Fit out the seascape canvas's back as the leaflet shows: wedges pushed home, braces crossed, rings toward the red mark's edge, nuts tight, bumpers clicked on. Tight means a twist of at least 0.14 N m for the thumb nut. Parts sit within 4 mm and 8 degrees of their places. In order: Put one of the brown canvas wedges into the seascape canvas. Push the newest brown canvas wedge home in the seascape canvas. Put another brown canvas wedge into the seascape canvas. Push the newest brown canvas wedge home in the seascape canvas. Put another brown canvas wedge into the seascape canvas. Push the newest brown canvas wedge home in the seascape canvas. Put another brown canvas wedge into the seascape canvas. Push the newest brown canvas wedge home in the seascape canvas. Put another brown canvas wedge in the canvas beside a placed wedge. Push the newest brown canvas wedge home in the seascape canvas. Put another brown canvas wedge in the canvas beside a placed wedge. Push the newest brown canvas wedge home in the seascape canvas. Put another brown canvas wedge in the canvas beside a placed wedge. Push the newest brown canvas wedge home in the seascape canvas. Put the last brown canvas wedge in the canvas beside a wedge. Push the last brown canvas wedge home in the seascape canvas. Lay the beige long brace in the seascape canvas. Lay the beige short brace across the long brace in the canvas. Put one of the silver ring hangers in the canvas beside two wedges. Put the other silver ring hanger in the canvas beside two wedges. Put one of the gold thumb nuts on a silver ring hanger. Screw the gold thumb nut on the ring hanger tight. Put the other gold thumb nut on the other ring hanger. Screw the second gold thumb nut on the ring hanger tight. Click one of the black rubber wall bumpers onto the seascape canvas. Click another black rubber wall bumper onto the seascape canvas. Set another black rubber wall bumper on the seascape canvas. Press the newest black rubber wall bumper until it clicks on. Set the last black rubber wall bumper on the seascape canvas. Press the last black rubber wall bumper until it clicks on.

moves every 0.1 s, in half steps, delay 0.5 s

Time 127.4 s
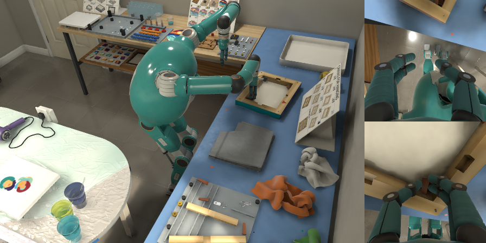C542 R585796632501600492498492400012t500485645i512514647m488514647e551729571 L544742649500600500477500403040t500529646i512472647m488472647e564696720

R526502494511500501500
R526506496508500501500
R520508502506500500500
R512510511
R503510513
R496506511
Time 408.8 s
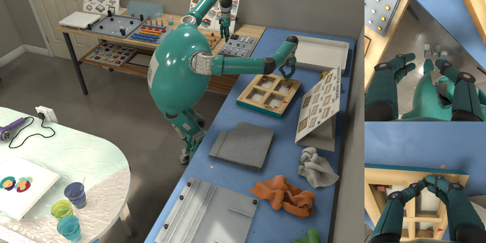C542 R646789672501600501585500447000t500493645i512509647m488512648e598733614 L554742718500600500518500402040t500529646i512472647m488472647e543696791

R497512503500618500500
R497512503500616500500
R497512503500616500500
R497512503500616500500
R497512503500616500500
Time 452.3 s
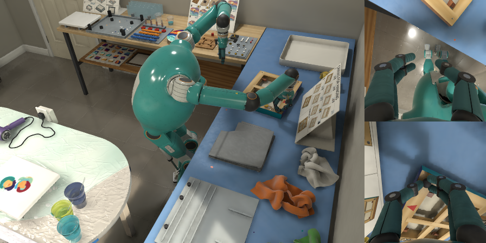C542 R620791593493600506400492506007t500488645i512512646m488513647e565736544 L543742654500600500498500400040t500529646i512472647m488472647e548696727

Rt500497500i500503500m500503500
Rt500496499i500504500m500504499
Rt500495500i500505500m500504500
Ri500503500
Rm500501500
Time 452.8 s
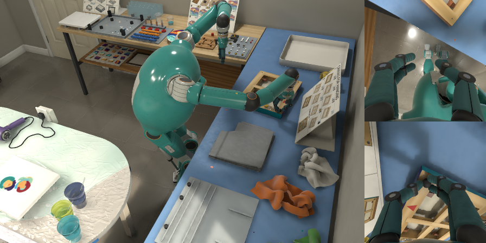C542 R620791593493600506400492506009t500487646i512513647m488514647e565736544 L543742654500600500498500400040t500529646i512472647m488472647e548696727

hold
hold
R500496500
R500490500
R498484501
R494480500499500498500
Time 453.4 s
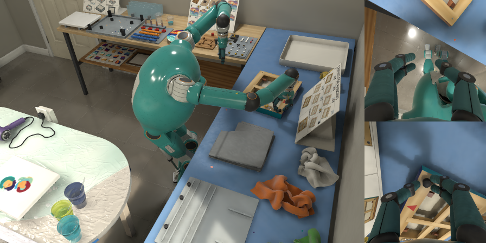C542 R620791593493600506400492506020t500481646i512518647m488518647e565736543 L543742654500600500498500400040t500529646i512472647m488472647e548696727

R487482500496500495500
R476490502494500492500
R473498502492500491500
R477504501495502494500
R487508500497500497500
R496510501
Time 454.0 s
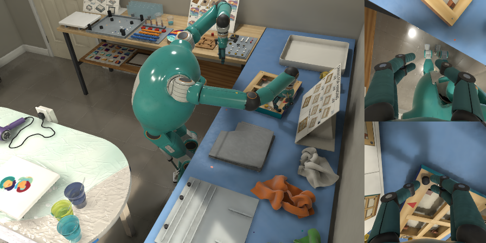C542 R619788593493600506400493506020t500481646i512518647m488518646e565734543 L543742654500600500498500400040t500529646i512472647m488472647e548696727

R500508500500500500500
R500506500
R500506500
hold
hold
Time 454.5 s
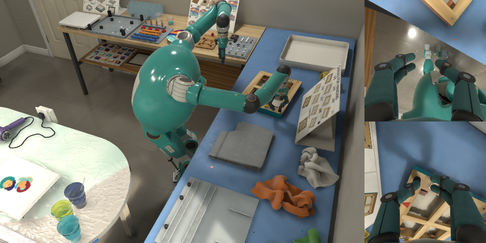C542 R614788593500600501400500506020t500481646i512518647m488518646e564734538 L543742654500600500498500400040t500529646i512472647m488472647e548696727

R499494498
R499482496500498500500
R497466484500492500500
R494460468500484500500
R491462447501474502500
R487468427500466503500
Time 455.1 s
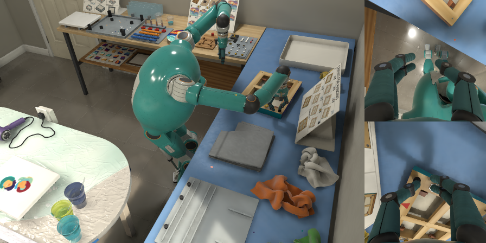C542 R614788593500600501400500506020t500481645i512518647m488518646e564735538 L543742654500600500498500400040t500529646i512472647m488472647e548696727

R483478415500458500500
R482484405500454500500
R481484403500452503500
R482484402500452503500
R482486402500452500500
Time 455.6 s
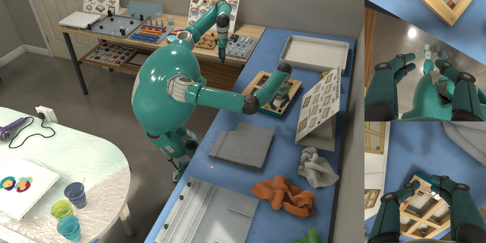C542 R612779584500600501400500491020t500481646i512518647m488518646e562731531 L543742654500600500498500400040t500529646i512472647m488472647e548696727

R481486403500452500500
R481484403500452500500
R482486405500454500500
R484488414500458500500
R486490428501464502500
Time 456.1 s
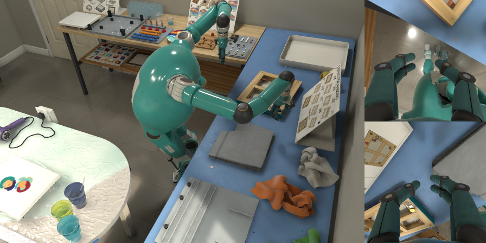C542 R608774558500600501414500448020t500481646i512518647m488518646e552727513 L543742654500600500498500400040t500529646i512472647m488472647e548696727

R490492448500474500500
R494494468498484501500
R498496486498492501500
hold
R500500500
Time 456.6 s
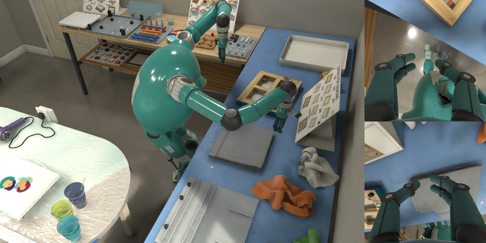C542 R603771532500600501443501418020t500481646i512518647m488518646e538723499 L543742654500600500498500400040t500529646i512472647m488472647e548696727

hold
B500500499
B498500493
B495500482
B492500468
B489500456
B486500446
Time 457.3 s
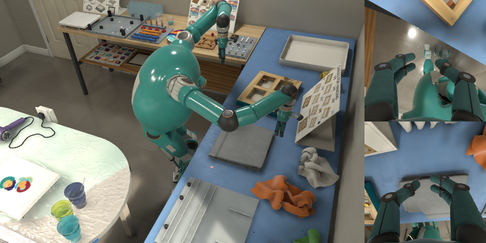C542 R602770526499600500453500412020t500481646i512518647m488518646e535722496 L543742654500600500498500400040t500529646i512472647m488472647e548696727

B484500438
B482500431
B481501428
B481501426
B482501427
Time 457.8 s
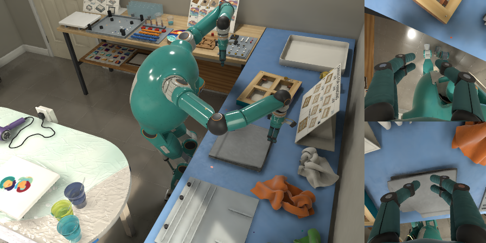C542 R589770515499600500445500417020t500481646i512518647m488518646e520722491 L543742647500600500489500401040t500529646i512472647m488472647e554696719

B482500430
B484500436
B486500444
B488500454
B491500466
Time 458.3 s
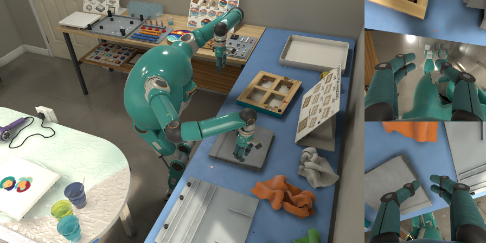C542 R547770488500600500425500434020t500481646i512518647m488518646e474722483 L537742628500600500463500407040t500529646i512472647m488472647e567696695

B494500478
B498500490
hold
hold
hold
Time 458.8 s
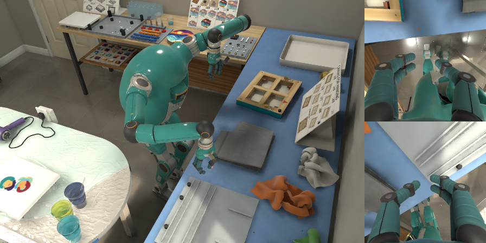C542 R506770474500600500412500453020t500481646i512518647m488518646e433722486 L528742612500600500443500418040t500529646i512472647m488472647e573696671

hold
R489502493500490500500t500497500i500503500m500503500
R477508485500480500500
R462518474500468500500
R447526466500460500500
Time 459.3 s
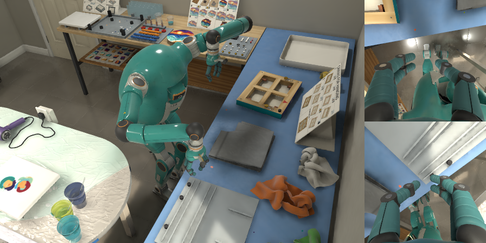C542 R499770473500600500410500457020t500481646i512518647m488518646e427722488 L527742610500600500439500421040t500529646i512472647m488472647e574696666

R442538463500462497500
R445550463500470497500
R456552470500482500500
R465550477
R477538485
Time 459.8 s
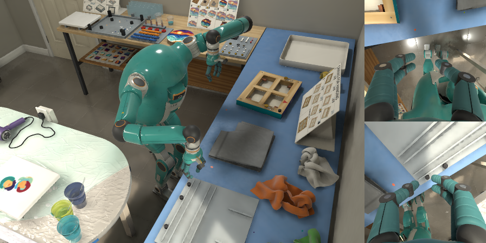C542 R494772469499600500417500444025t500478646i512520647m488521646e422722488 L527742610500600500439500421040t500529646i512472647m488472647e574696667

R487524490
R493510495
hold
hold
hold
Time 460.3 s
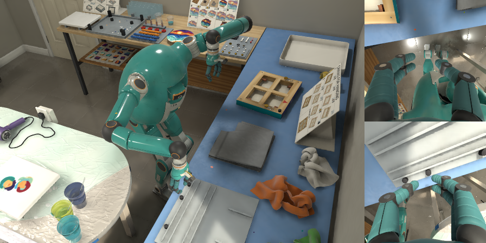C542 R481784461500600500432500427026t500478646i512521647m488521646e412723489 L527742610500600500439500421040t500529646i512472647m488472647e574696667

hold
R503500500
hold
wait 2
R501514502
R500528503
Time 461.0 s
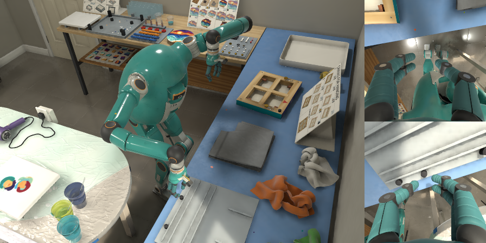C542 R479787459500600500432500427026t500478646i512521647m488521646e411723489 L527742610500600500439500421040t500529646i512472647m488472647e574696666

R500540503
R500544503
R500538503
R500524500497500500500
R500514500
R500508500
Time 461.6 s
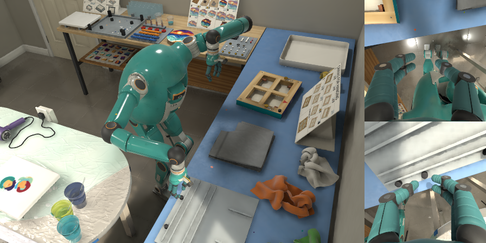C542 R479790460500600500432500427026t500478646i512521647m488521646e411725489 L527742610500600500439500421040t500529646i512472647m488472647e574696666

R500504500
R500502500
hold
hold
Rt500505500i500495500m500495500
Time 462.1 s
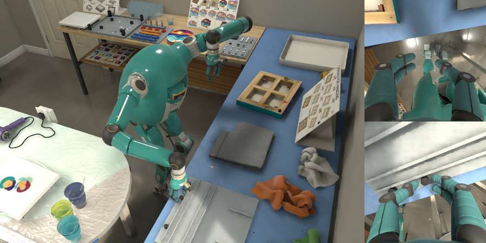C542 R479799460500600499432500427026t500478646i512521647m488521646e411728489 L527742610500600500439500421040t500529646i512472647m488472647e574696666

hold
Rt500505500i500495500
Rt500505500i500495500m500495500
Rt500505500i500495500m500495500
Rt500501500i500499500m500499500
Rt500504498i500496498m500498499
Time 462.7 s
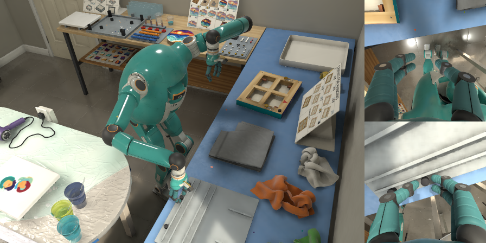C542 R479799460500600499432500427022t500480646i512519647m488519647e411728489 L527742610500600500439500421040t500529646i512472647m488472647e574696666

R499502498t500508496i500493497m500496498
R500504500t500510495i500491496m500494497
hold
R500504500t500508497i500490497m500496499
hold
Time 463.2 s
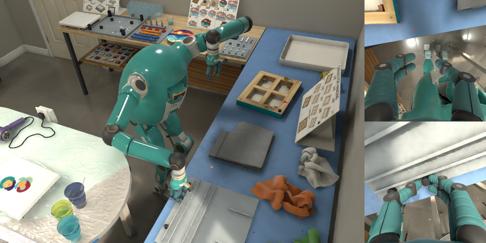C542 R479799460500600499432500427013t500485646i512515647m488514647e411728489 L527742610500600500439500421040t500529646i512472647m488472647e574696667

R500504500i500491497
Rm500499500
hold
hold
R500502500
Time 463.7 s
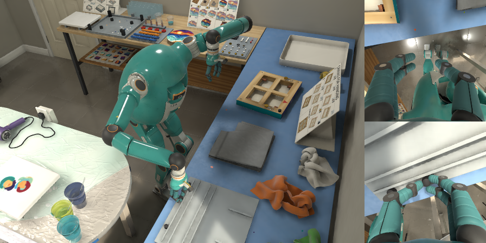C542 R479799460500600499432500427007t500487644i512514646m488508644e411728489 L527742610500600500439500421040t500529646i512472647m488472647e574696666

hold
Ri500489496
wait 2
R500498500
R501492502
R501476502
R504460505500502500500
R511450517502506499500
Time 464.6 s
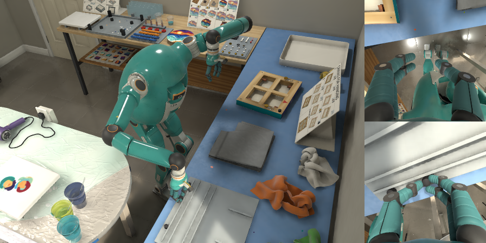C542 R479799460500600499432500427007t500487644i512514646m488508644e411728489 L527742610500600500439500421040t500529646i512472647m488472647e574696666

R520448530502512499500
R533456548501520502500
R545468565501526502500t500507498m500498499
R552476574500530500500
R555478580498534501500
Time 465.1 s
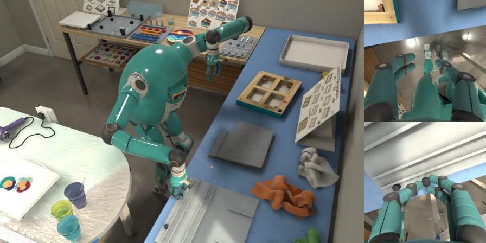C542 R480793461501600499431500428007t500487644i512514646m488508644e411726489 L527742610500600500439500421040t500529646i512472647m488472647e574696666

R553480581500534500500
R555482582500534500500
R556482581501534502500
R556482581501532502500
R556482581500532500500e566502504
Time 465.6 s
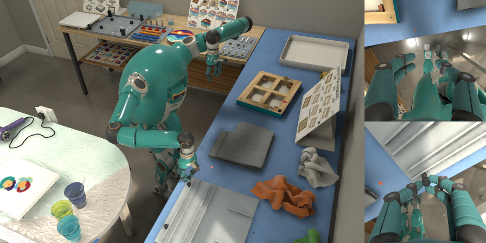C542 R491783477500600499416500445007t500487645i512514646m488507644e415724489 L527742610500600500439500421040t500529646i512472647m488472647e574696666

R555482582500534500500
R553480581500534500500
R555482582502534499500
R556482581502534499500
R555482580500534500500e579484525
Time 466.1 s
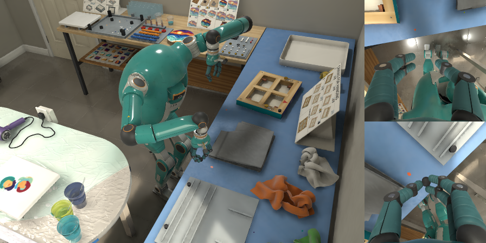C542 R506778500500600500403500474007t500487645i512514646m488507644e431728488 L527742610500600500439500421040t500529646i512472647m488472647e574696666

R547482570500530500500e565470524
R539484561500524500500e558478524
R529490543500518500500
R518494527502512499500
R508496512
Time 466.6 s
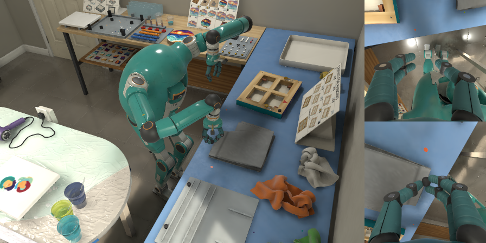C542 R520773523500600500400500506007t500487645i512514646m488507644e452728492 L527742610500600500439500421040t500529646i512472647m488472647e574696666

hold
R500500500500500500500
hold
B500501501
B497505509
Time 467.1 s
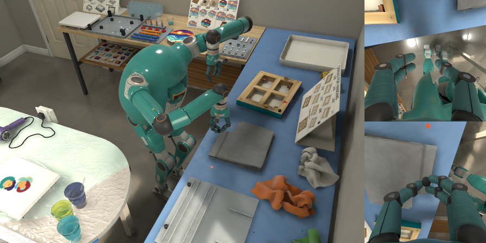C542 R529769536500600500403500524007t500487645i512514646m488507644e466724498 L527742610500600500439500421040t500529646i512472647m488472647e574696666

B493512523
B488520538
B484525547
B484526548
B486524543
B490517532
B494509518
